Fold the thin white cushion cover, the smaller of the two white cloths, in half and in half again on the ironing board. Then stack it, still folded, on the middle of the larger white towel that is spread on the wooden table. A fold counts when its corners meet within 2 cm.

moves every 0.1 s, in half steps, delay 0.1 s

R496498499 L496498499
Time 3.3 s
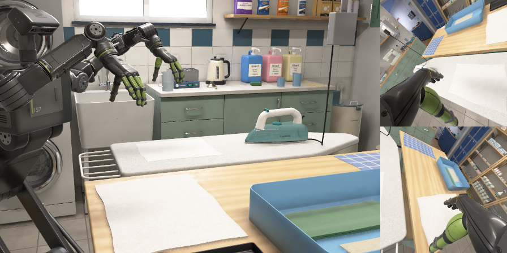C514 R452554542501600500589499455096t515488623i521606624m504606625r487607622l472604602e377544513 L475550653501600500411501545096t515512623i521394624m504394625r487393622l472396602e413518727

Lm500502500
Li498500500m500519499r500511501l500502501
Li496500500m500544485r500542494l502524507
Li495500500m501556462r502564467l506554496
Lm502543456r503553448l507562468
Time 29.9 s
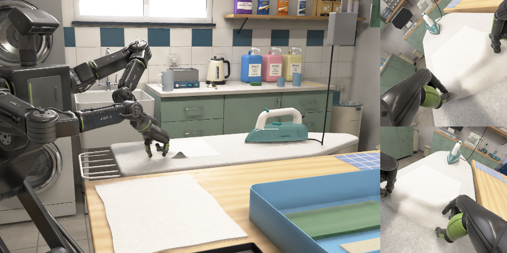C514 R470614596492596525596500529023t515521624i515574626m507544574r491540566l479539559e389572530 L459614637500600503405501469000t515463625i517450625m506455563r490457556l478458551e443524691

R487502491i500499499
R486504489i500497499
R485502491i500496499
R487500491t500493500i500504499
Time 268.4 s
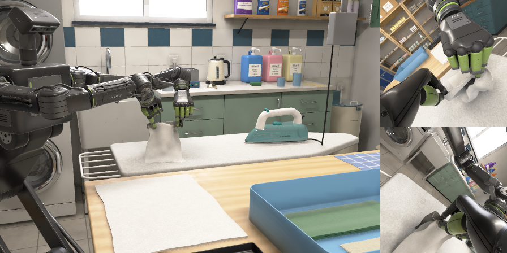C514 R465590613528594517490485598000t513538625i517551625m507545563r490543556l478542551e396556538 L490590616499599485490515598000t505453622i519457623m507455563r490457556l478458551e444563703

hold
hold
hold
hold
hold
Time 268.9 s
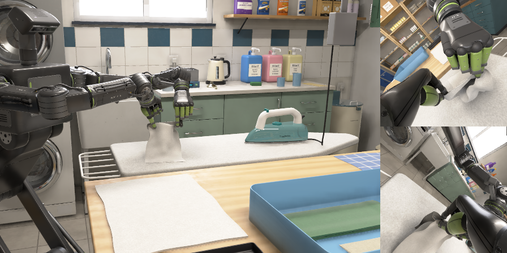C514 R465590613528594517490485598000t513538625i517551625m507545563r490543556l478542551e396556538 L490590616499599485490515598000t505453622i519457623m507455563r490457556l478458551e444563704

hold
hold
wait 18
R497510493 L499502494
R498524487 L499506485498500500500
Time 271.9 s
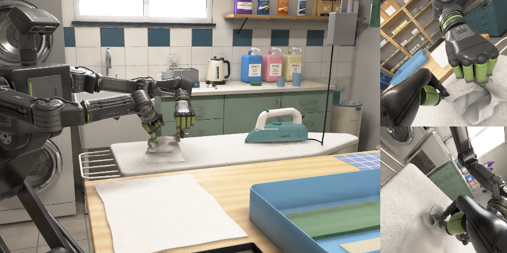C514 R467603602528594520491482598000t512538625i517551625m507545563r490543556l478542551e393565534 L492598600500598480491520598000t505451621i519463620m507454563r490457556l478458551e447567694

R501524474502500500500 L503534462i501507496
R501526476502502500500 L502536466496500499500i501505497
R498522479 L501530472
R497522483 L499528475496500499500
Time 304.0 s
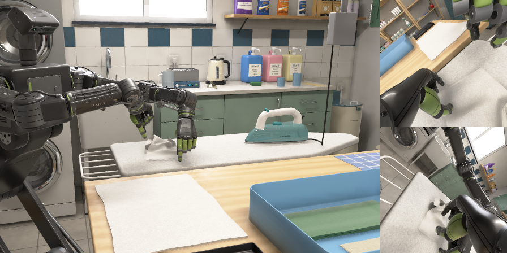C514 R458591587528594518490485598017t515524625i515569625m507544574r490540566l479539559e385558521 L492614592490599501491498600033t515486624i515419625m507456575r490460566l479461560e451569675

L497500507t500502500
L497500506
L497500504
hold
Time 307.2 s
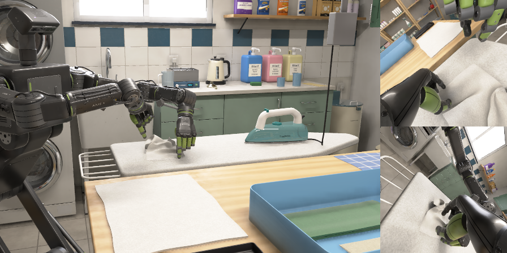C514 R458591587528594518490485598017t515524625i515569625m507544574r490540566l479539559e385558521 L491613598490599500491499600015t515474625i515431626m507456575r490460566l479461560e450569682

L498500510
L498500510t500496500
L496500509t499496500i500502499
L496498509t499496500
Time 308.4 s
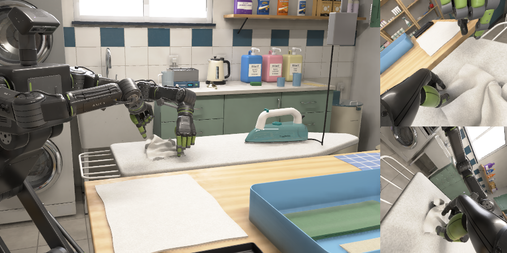C514 R458591587528594518490485598017t515524625i515569625m507544574r490540566l479539559e385558521 L491613602490599501491498600001t515459625i515431625m507456575r490460566l479461560e450569684

hold
Lt500496500
Lt500499499i500503500
Lt500492496i501511498m500500497r500500498l500500498
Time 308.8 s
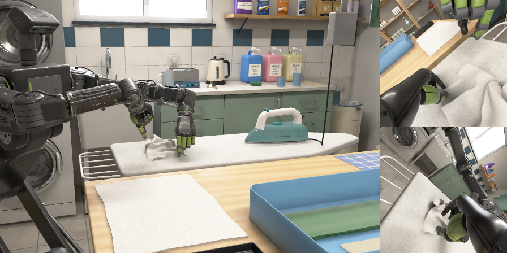C514 R458591587528594518490485598017t515524625i515569625m507544574r490540566l479539559e385558521 L491613602490599501491498600000t516455625i515431625m507456575r490460566l479461560e450569684

Lt501485494i502516496r500500497
Lt501485495i502516496m500500497l501500497
Lm500500497r500500497l501499497
Lt501488495m500500497r500500497
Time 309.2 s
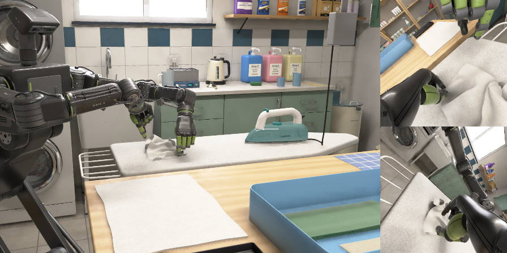C514 R458591587528594518490485598017t515524625i515569625m507544574r490540566l479539559e385558521 L491613601490599501491498600000t516450623i516435625m507456572r490460563l479461558e450569684

Lt501487494i502516495m500500497l500500498
Lt501487495m500500497r500500497l500500498
Lm500500497l500500498
Lm500500497r500499497l500499498
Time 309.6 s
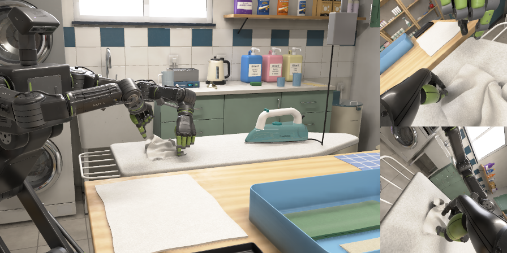C514 R458591587528594518490485598017t515524625i515569625m507544574r490540566l479539559e385558521 L491613602490599501491498600000t515450623i515435625m507456569r490460560l479460555e450569684

Lm500500497l500499498
Lm500500497r500499498l500499498
hold
L498490500m500500497r499499499l500499499
L498478500r499499499
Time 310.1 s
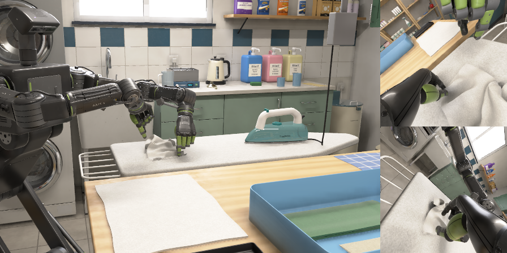C514 R458591587528594518490485598017t515524625i515569625m507544574r490540566l479539559e385558521 L491613602490599501491498600000t515450624i515435625m507455566r490459557l478459552e450569684

L498464502
L496456501m500500498r500499499e504476501
L497454504
L497458506
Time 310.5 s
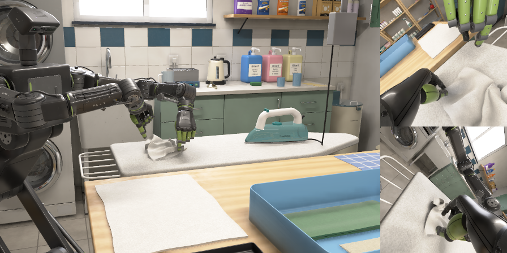C514 R459592587528594518490485598017t515524625i515569625m507544574r490540566l479539559e385559521 L491607602490599501491498600000t515450624i515435625m507454564r490458556l478458551e450566685

L497466504
L498476502
L498486502
hold
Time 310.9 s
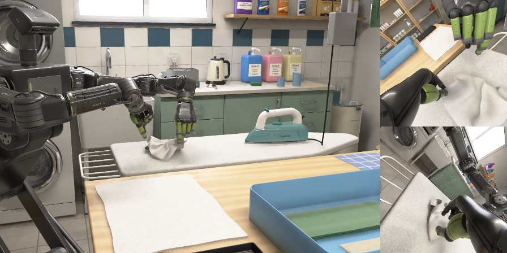C514 R458591587528594518490485598017t515524625i515569625m507544574r490540566l479539559e385559521 L491600603490599501491498600000t515450624i515435625m507454564r490457556l478458551e450563685

L496496499
hold
hold
R498498498
R512504488504500499500t500498500i499502500
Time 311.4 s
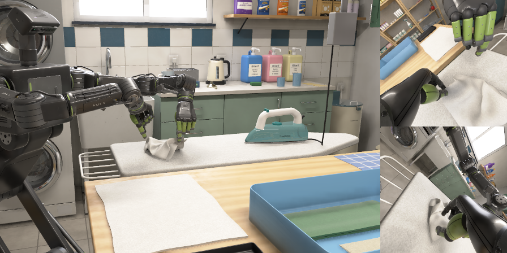C514 R458591587528594518490485598017t515524625i515569625m507544574r490540566l479539559e385559521 L491600603490599501491498600000t515450624i515435625m507454564r490457556l478458551e450562685

R529512475507500497500
R547528468509500498500i500502500
R557542468511498498500
R557550476511498496500
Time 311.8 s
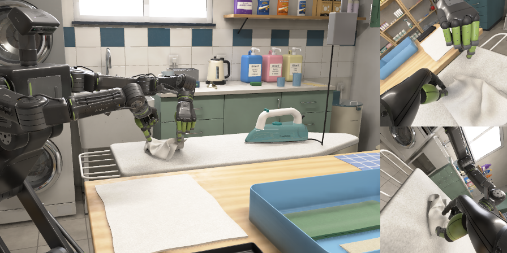C514 R465595583529593522489480598020t515523625i515571625m507544574r490540566l479539559e387562524 L491600603490599501491498600000t515450624i515435625m507454564r490457556l478458551e450562685

R552552482511500496500
R541544488511500498500
R526532493509500498500
R511516496
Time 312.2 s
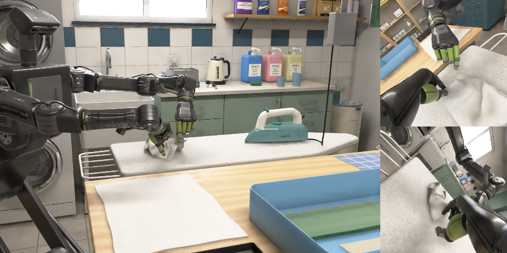C514 R477605579530590531488472595020t515523625i515571625m507544574r490540566l479539559e395567538 L491600603490599501491498600000t515450624i515435625m507454564r490457556l478458551e450562685

R501504496500500498500
hold
hold
hold
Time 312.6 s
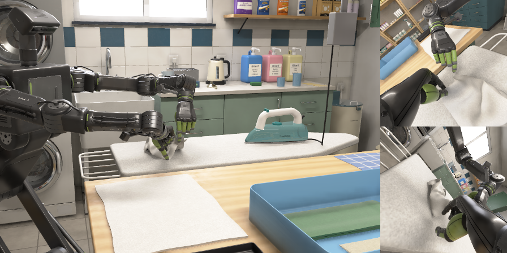C514 R479608579530590533487470595020t515523625i515571625m507544574r490540566l479539559e397567543 L490600603490599501491498600000t515450624i515435625m507454564r490457556l478458551e450562685

hold
R494496501
hold
hold
R494498501
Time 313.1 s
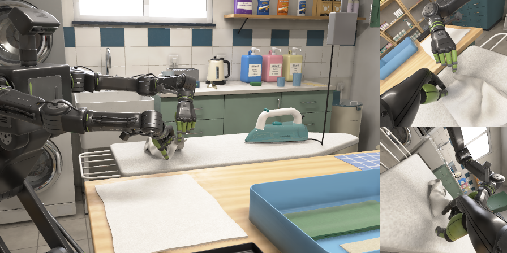C514 R479608579530590532487470595020t515523625i515571625m507544574r490540566l479539559e397567542 L491600603490599501491498600000t515450624i515435625m507454564r490457556l478458551e450562685

hold
hold
R498498498499512504500
R503496496501522506500
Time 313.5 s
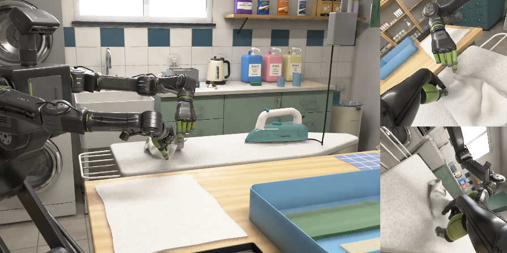C514 R479608579530590532488470595020t515523625i515571625m507544574r490540566l479539559e396568542 L491600603490599501491498600000t515450624i515435625m507454564r490457556l478458551e450562685

R507496495501528506500e487502471
R511494496500530508500
R511494496500530508500
R511496496500532508500
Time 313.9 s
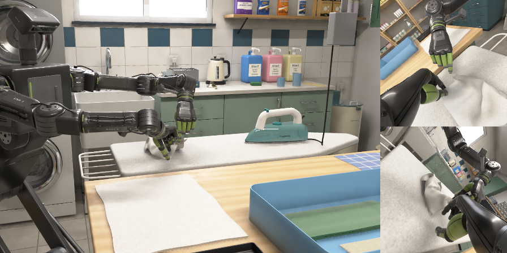C514 R481608578531592525510470595020t515523625i515571625m507544574r490540566l479539559e393568536 L491600603490599501491498600000t515450624i515435625m507454564r490457556l478458551e450562685

R513496494500534510500
R513494494500534510500
R511494494500534508500
R511496494500534508500e496480487
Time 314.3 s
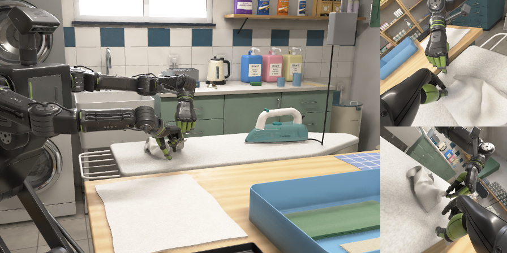C514 R485607577529594518536472589020t515523625i515571625m507544574r490540566l479539559e392568532 L491600603490599501491498600000t515450624i515435625m507454564r490457556l478458551e450562685

R513496496500534510500
R513494494498534510500
R513494496498532508500
R511496496500530508500
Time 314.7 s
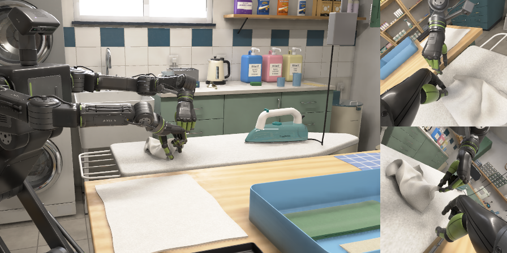C514 R488607576526596510559476577020t515523625i515571625m507544574r490540566l479539559e391563530 L491600603490599501491498600000t515450624i515435625m507454564r490457556l478458551e450562685

R509496496500528508500
R505496497501526506500
R500496500499516504500
R498496500
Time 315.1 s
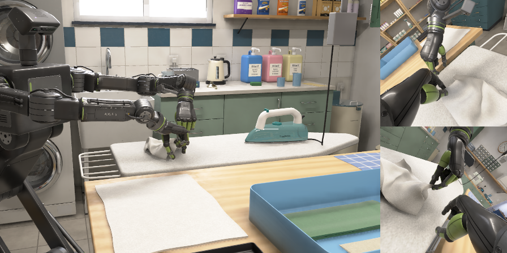C514 R490607575522597506574479564020t515523625i515571625m507544574r490540566l479539559e392558530 L491600603490599501491498600000t515450624i515435625m507454564r490457556l478458551e450562685

hold
hold
R490498498503488494500t501502500i500499500 L498498500
R484498499508478491500i500498500 L500498502
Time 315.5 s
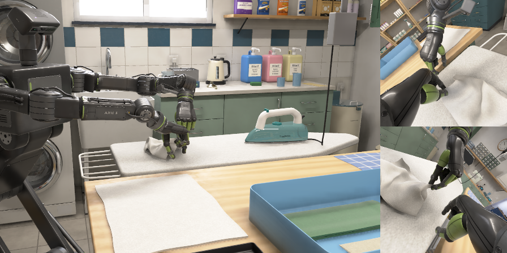C514 R490607575522597506574480564020t515523625i515571625m507544574r490540566l479539559e392557531 L491600603490599501491498600000t515450624i515435625m507454564r490457556l478458551e450562685

R478498498508472489500 L499498504
R476498499509470487500 L499496506
R473500501511468486500 L499496506
R473504501511466486500 L501498506
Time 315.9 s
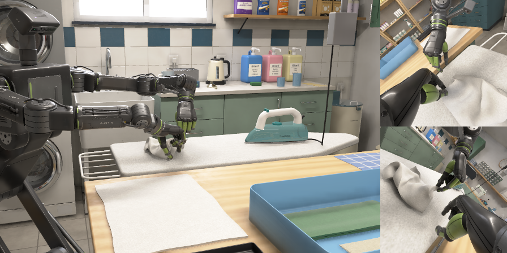C514 R487607575528595517557470576017t515524625i515569626m507544574r490540566l479539559e389564527 L491600604490599501491498600000t515450624i515435625m507454564r490457556l478458551e450562686

R475506501511466486500 L501498506
R477506504510466488500 L501498504
R478508506510466488500 L499496504
R478510506511466486500 L499496506
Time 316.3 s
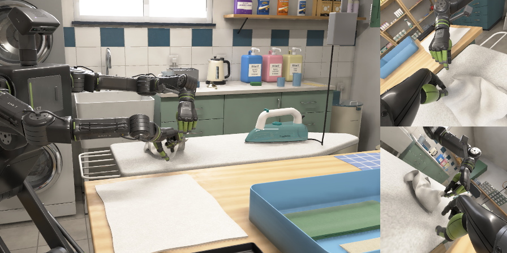C514 R482608577531590532533459585017t515524625i515569626m507544574r490540566l479539559e388573528 L492600605490599501491498600000t515450624i515435625m507454564r490457556l478458551e450562686

R481510504510468488500 L499496506
R483510505509468487500 L499498504
R485508505509470487500 L500498502
R487504504508476491500 L500498502
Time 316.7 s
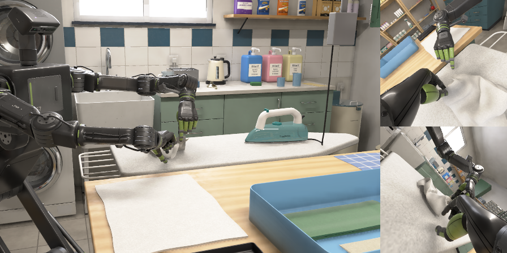C514 R479610578530584546507450586017t515524625i515569626m507544574r490540566l479539559e391576535 L492600606490599501491498600000t515450624i515435625m507454564r490457556l478458551e450562687

R491500502505484495500
hold
hold
hold
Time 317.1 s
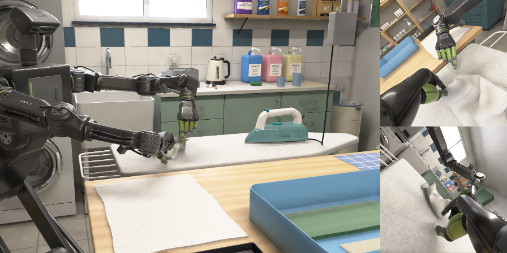C514 R478611579528581552497447585017t515525625i515569626m507544574r490540566l479539559e398571548 L493600607490599501491498600000t515450624i515435625m507454564r490457556l478458551e450562687

hold
hold
hold
R486496499498500500500 L492498498500504500500
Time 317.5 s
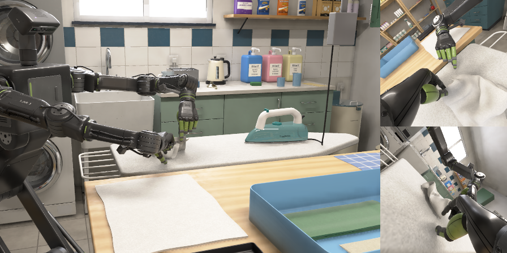C514 R478611579528581551497447585017t515525625i515569626m507544574r490540566l479539559e398571547 L492600607490599501491498600000t515450624i515435625m507454564r490457556l478458551e450562687

R478496496498498502500 L485500493498508500500
R471496490498496502500 L476502487498510500500
R469496492498496502500 L472502486500510500500
R467496492498496502500e479506461 L472504486500510500500
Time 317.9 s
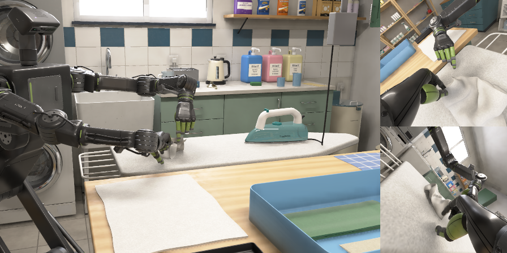C514 R474611578526583550496449586017t515525625i515569626m507544574r490540566l479539559e394575539 L489600605490599501496499600000t515450624i515435625m507454564r490457556l478458551e450563687

R467496490498496502500 L472504486498512500500
R469494490498496502500 L474504487498512500500
R469496492497494504500 L476502487500510500500
R475496493 L480500490500510500500
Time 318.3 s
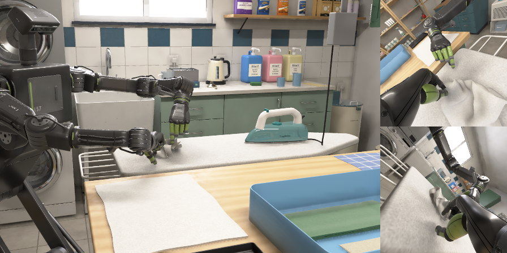C514 R468610576523584549494451587017t515525625i515569626m507544574r490540566l479539559e388577531 L484602602490600501505500600000t515450624i515435625m507454564r490457556l478458551e450564686

R483498495498496502500 L483500493498508500500
R489498496
L496498499500502500500
L498498500
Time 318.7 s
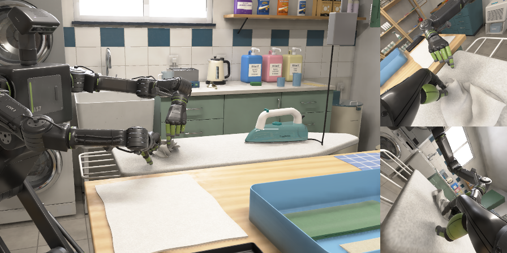C514 R465611575521585548493452588017t515525625i515569626m507544574r490540566l479539559e387577528 L482602601490600501509500600000t515450624i515435625m507454564r490457556l478458551e450565686

hold
hold
R502492500499510504500t500498500i500502500 L500496502500494500500
R510486502497522507500 L504496503500486502500
